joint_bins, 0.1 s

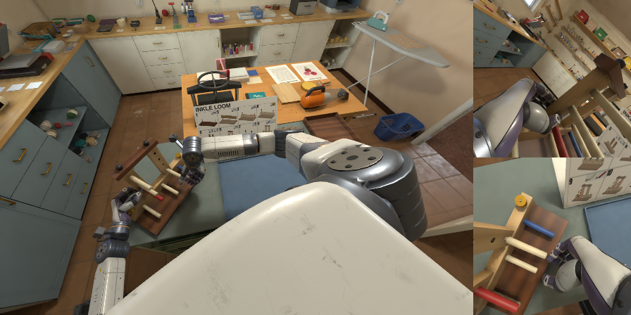R joints 43 32 -68 99 49 -76 134, 493 -52 974, -4 72 -70, 30 -66 -69, 25, tips 15 27 124, 21 67 125, 4 67 125, -13 67 121, -28 69 109. L joints -1 17 -16 83 -50 18 150, 559 116 996, 39 -91 -11, -92 -39 -2, 16, tips 19 -32 123, 21 -63 127, 4 -63 126, -12 -63 122, -27 -59 108. Torso joints 911. Base. Camera 104 -44 1611, 45 -34 -82, -61 -79 0

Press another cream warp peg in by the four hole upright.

128 127 128 126 128 128 127 67 128 128 128 128 128 128 128 128 128 128 128 128 128 128 128 128 128 128 128 128 128 128 3 128 128 128 128 128 128 128 128 128 128 128 128 128 128 128 128 128 128 128
